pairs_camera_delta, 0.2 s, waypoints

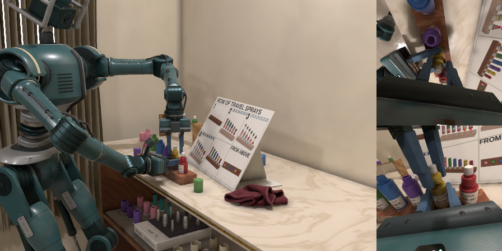R -46 129 1567, 77 -5 64, 64 15 -76, 31. L -47 93 1560, 2 99 16, 99 -3 10, 31. Base. Camera 497, 0 -98 -20

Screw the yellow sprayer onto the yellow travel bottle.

R: position x=+0 y=+0 z=+0 grip=-31 | L: position x=-1 y=-1 z=+0 rotation rx=+0.0 ry=-30.4 rz=-5.3 | base forward=+0 left=+0 turn_left=+0.0
